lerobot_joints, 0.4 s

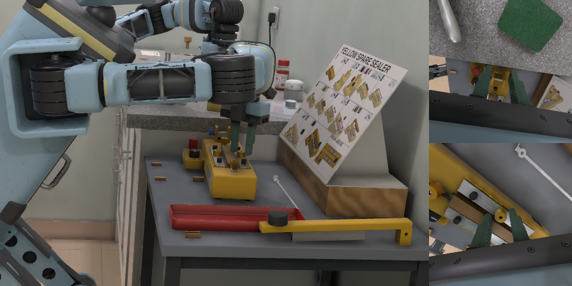R joints 130 9 -94 89 -82 87 29, 490 25 87, 0 0 -100, 78 -62 0, 30. L joints 145 55 -94 114 -72 98 -30, 452 259 188, 0 0 -100, 100 -1 0, 30. Torso joints 331. Base. Camera 217 -1636 536, 12 96 -25, 99 -10 9
{"right_j1.pos": 129.9, "right_j2.pos": 8.6, "right_j3.pos": -94.2, "right_j4.pos": 89.1, "right_j5.pos": -82.3, "right_j6.pos": 87.0, "right_j7.pos": 28.5, "right_grip.pos": 27, "left_j1.pos": 144.6, "left_j2.pos": 55.1, "left_j3.pos": -93.7, "left_j4.pos": 114.2, "left_j5.pos": -72.1, "left_j6.pos": 97.9, "left_j7.pos": -30.4, "left_grip.pos": 27, "t1.pos": 331.4, "forward.pos": 0.0, "left.pos": 0.0, "turn_left.pos": 0.0}

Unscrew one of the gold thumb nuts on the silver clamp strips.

{"right_j1.pos": 131.4, "right_j2.pos": 8.5, "right_j3.pos": -96.5, "right_j4.pos": 89.2, "right_j5.pos": -80.8, "right_j6.pos": 85.0, "right_j7.pos": 82.9, "right_grip.pos": 27, "left_j1.pos": 144.2, "left_j2.pos": 55.1, "left_j3.pos": -93.9, "left_j4.pos": 114.4, "left_j5.pos": -72.4, "left_j6.pos": 97.6, "left_j7.pos": -30.4, "left_grip.pos": 27, "t1.pos": 333.4, "forward.pos": 0.0, "left.pos": 0.0, "turn_left.pos": 0.0}
